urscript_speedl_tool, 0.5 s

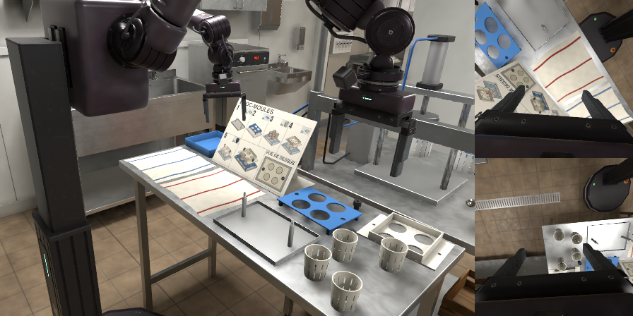R 229 236 585, 0 100 0, -65 0 76, 110. L -24 353 1179, 10 99 -1, -99 10 3, 110. Base. Camera 1501, 2 39 92, 100 -4 0

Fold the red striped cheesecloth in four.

speedl(in_tool([0.000, 0.000, 0.000, 0.00, 0.00, 0.00]), a=5) # right
rq_move(0) # right
speedl(in_tool([-0.067, -0.060, 0.086, 0.18, 0.00, -1.55]), a=5) # left
rq_move(0) # left
set_base([0.000, 0.000, 0.000])
